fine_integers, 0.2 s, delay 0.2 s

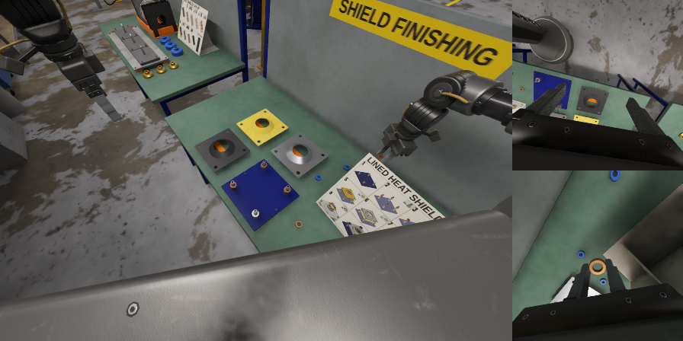R 447 -567 205, 0 0 -100, -98 18 0, 29. L 578 301 463, 0 0 -100, 86 50 0, 110. Base. Head -10 58. Camera 118 -12 773, 52 -9 -85, -17 -98 0
44653,-56706,20507,-20144,24092,-8,2873,57780,30119,46342,-15655,-27212,-12,11000,0,0,0,-1740,10125

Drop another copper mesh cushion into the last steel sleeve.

49826,-48779,22632,-20158,24095,-14,0,57773,30142,46300,-15657,-27214,6,11000,1,0,-2,-1734,10126
